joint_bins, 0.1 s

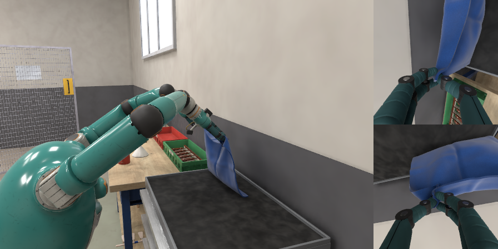R joints 146 54 -96 87 85 -71 -15, 646 -83 1204, 72 0 -69, 10 99 11, 0, tips 0 -6 145, 12 7 148, -12 8 146. L joints 132 61 -74 90 -107 82 -120, 653 141 1227, 75 2 -66, -66 -1 -75, 0, tips 0 6 145, 12 -4 147, -12 -1 146. Torso joints 424. Camera 203 -1064 1469, 28 94 -19, 96 -29 -2

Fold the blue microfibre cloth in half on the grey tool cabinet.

128 128 128 128 128 128 128 0 128 128 128 128 128 128 128 128 128 128 128 128 128 128 128 128 0 128 128 128 128 128 128 128 128 128 128
